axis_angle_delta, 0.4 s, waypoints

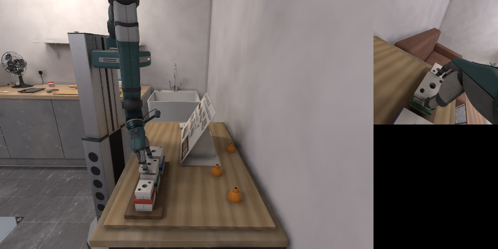R 351 -377 132, 29 7 -95, 22 -98 0, 47, tips 15 4 125, 15 88 125, 6 45 63. Base. Camera 626 -952 528, -21 91 -36, 97 24 2

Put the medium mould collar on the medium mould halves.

position: 0.0 0.0 -1.0; rotation: 0.31 -0.71 -0.64 0.3; gripper: 3.3; thumb: 0.2 1.3 0.0; index: 0.1 -1.2 0.0; middle: 0.0 0.0 -0.1
base: 0.0 0.0 0.0
